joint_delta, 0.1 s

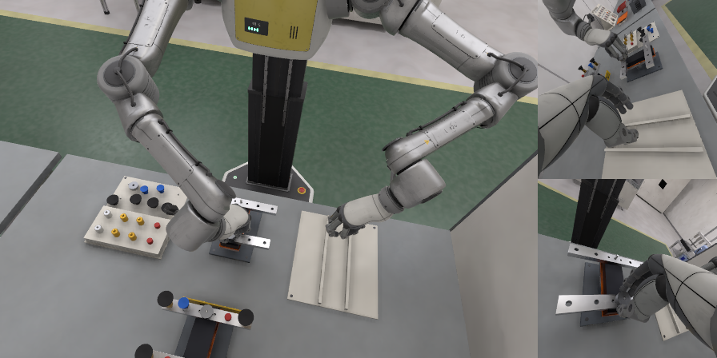R joints 70 19 -72 62 111 -85 -98, 605 4 103, 0 0 -100, -85 52 0, 23, tips 15 29 135, 26 69 136, 7 68 135, -11 44 71. L joints 34 73 -53 116 86 -44 -27, 540 296 134, 0 0 -100, -37 93 0, 40, tips 14 -23 134, 26 -79 135, 7 -79 135, -11 -43 71. Torso joints 891. Base. Camera 968 137 860, -59 -8 -80, -20 98 5

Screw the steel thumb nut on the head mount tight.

R498502502502500507511485t500504498i499497498m500496500r500500500 L500499500500500500501500t500500500i500500500m500500500r500500500 B500500500
